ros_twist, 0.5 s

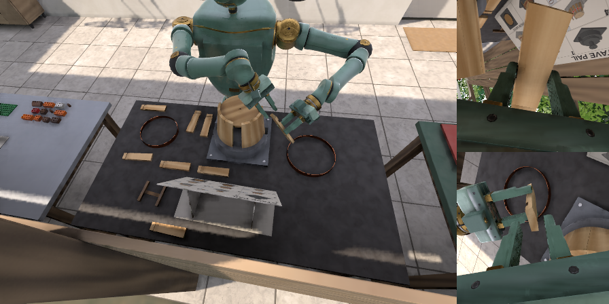R 525 199 338, 9 56 -83, 61 -69 -40, 30. L 528 262 254, 61 -68 -40, 79 47 40, 40. Base. Camera 1078 182 943, -51 -14 -85, -17 98 -6

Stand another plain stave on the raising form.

right_twist: {linear: {x: -0.001, y: 0.013, z: -0.021}, angular: {x: 0.02, y: 0.00, z: 0.04}}
right_gripper: {position: 0.030}
left_twist: {linear: {x: 0.000, y: 0.000, z: 0.000}, angular: {x: 0.00, y: 0.00, z: 0.00}}
left_gripper: {position: 0.029}
cmd_vel: {linear: {x: 0.000, y: 0.000}, angular: {z: 0.000}}
